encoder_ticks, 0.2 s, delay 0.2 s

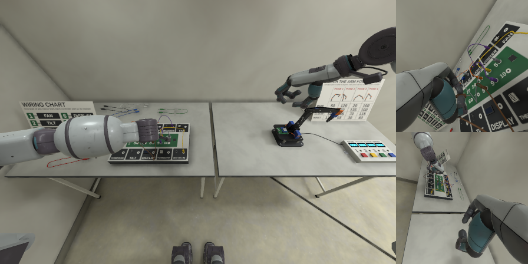R joints 87 82 -69 115 106 -62 -26, 563 -370 391, 0 0 -100, 57 82 0, 9, tips 24 37 133, 26 79 136, 9 54 93. L joints 77 56 -93 124 19 -97 71, 577 305 150, -2 50 -86, -99 -14 -6, 0, tips 24 -43 134, 27 -68 136, 8 -56 79. Torso joints 546. Base. Head 0 51. Camera 135 0 739, 63 0 -78, 0 -100 0
3039,2981,1260,3353,3249,1341,1755,9,24,37,133,26,79,136,9,54,93,2922,2690,990,3457,2264,945,2853,0,24,-43,134,27,-68,136,8,-56,79,546,0,0,2048,2048,2627

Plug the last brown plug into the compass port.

3039,2981,1259,3352,3248,1341,1756,9,24,37,133,25,79,136,9,54,92,2939,2779,896,3480,2132,967,2737,0,25,-49,131,28,-62,133,8,-56,79,546,0,0,2048,2047,2625
